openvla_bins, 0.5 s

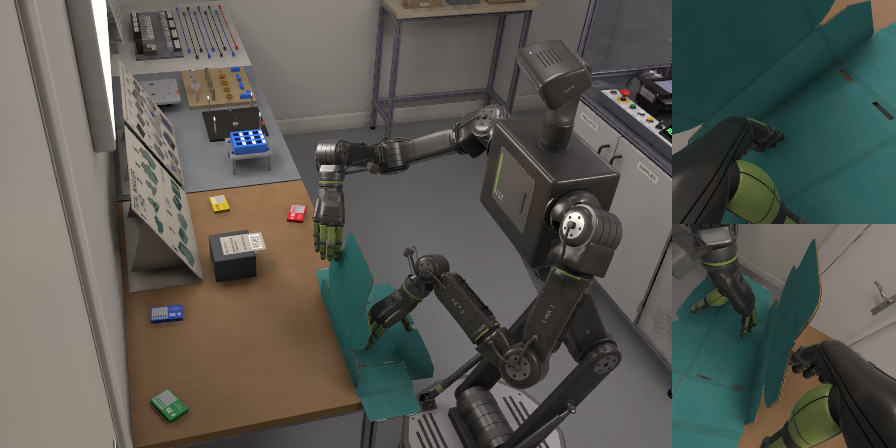R -4 45 1784, -5 80 60, -1 60 -80, 96, tips 15 -9 124, 21 106 124, 4 103 125, -12 103 122, -28 99 105. L 122 268 1751, 3 79 61, 96 -19 20, 96, tips 15 12 123, 21 -106 124, 4 -106 126, -13 -107 122, -28 -104 102. Base. Camera 1278, 4 -80 -60

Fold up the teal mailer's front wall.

96 129 120 129 150 144 212 128 141 130 127 118 130 128 124 128 128 123 128 128 125 129 127 128 128 128 128 128 255 128 128 128 128 128 128 128 128 128 128 128 128 128 128 128 128 128 128
